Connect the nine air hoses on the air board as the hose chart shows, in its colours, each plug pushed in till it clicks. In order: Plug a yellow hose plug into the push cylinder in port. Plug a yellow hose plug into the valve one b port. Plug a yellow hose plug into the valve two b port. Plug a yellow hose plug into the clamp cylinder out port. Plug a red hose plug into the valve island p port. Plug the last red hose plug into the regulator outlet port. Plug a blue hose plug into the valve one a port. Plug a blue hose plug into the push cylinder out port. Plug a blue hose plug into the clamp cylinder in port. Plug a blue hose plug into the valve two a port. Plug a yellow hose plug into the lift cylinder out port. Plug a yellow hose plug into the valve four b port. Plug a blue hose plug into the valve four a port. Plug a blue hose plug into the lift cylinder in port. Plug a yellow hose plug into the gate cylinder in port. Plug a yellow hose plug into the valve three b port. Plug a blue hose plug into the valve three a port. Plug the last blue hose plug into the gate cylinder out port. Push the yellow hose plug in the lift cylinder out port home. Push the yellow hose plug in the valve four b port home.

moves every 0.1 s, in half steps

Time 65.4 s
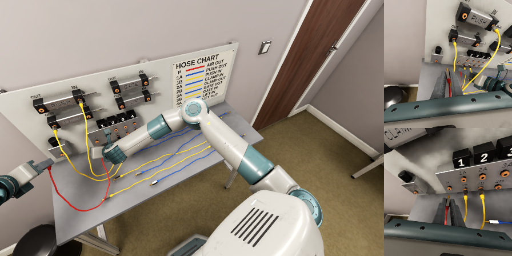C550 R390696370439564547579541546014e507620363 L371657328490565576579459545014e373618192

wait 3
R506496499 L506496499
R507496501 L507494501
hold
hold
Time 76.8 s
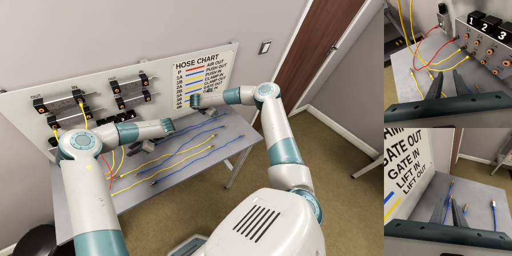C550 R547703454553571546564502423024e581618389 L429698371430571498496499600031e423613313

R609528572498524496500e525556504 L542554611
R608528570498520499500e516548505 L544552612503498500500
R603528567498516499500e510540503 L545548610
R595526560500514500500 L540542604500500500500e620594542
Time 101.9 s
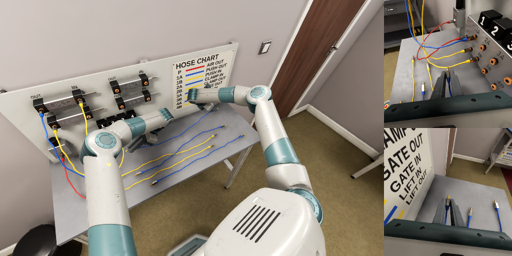C550 R546702460558570542559500419014e575622390 L426700374433571478465496594014e432620320

L501494493
hold
hold
hold
hold
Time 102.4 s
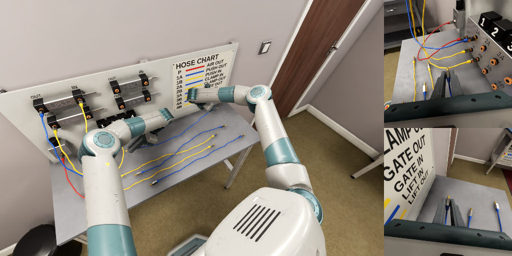C550 R545701460557570542559500420014e574622390 L427700373433571478465496594014e432620320

hold
R482488493500494500500 L497482485500506500500
R459480490500488500500 L495466471498514499500
R423470474500476500500 L490444448496524499500
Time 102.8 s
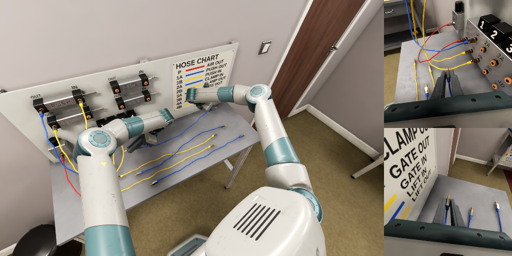C550 R542700460556570544563500422014e574621390 L426697371432571481470496595014e430617318

R394466459500466500500 L484432431492530497500
R377468443500458500500 L477424420487534497500
R374472433499456502500 L472426416484532498500e439422439
R375478426499456502500 L468432418483530499500
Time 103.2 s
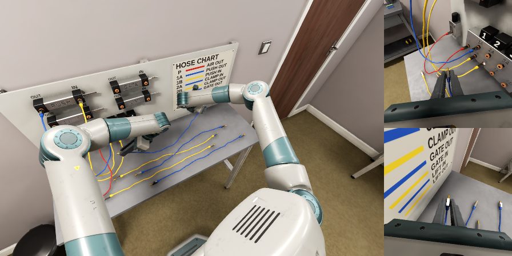C550 R522695451544570556579500438014e569616389 L423685359430571490489502599014e419604309

R376480424499456502500e453474491 L466436421483530499500e454422435
R373482422500456500500 L460438422483530499500e462416432
R369482421500456500500 L456438421482530501500e462420426
R369484421500456500500 L453442421482530501500e454436423
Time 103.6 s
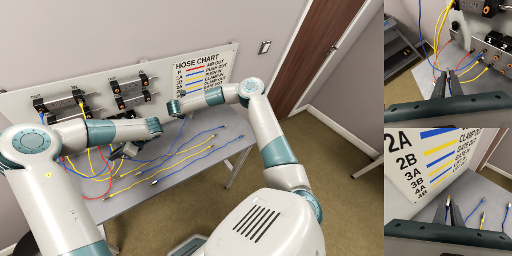C550 R502693438529570565591500459014e562612387 L416676347429570496506512599014e412590297

R369484421500454500500 L450446422482532501500e446450416
R367486422499452502500 L446450426483534502500e443458411
R367486422499452502500 L442454431482536503500
R367486422499452502500 L442460438483540505500
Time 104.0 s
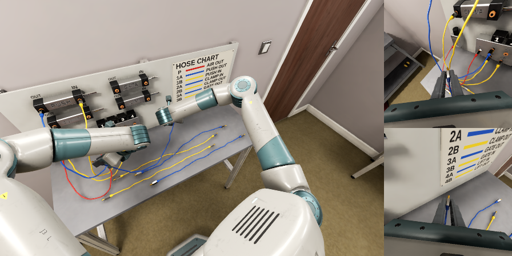C550 R480691426511571570599500485014e552609385 L407668335428569504526521594014e403582282

R367484422500452500500 L443466447482542506500
R367484422500452500500 L446470459482544506500e442500413
R369484421500452500500 L450474470481544511500
R369486421500454503500 L454476481481544511500
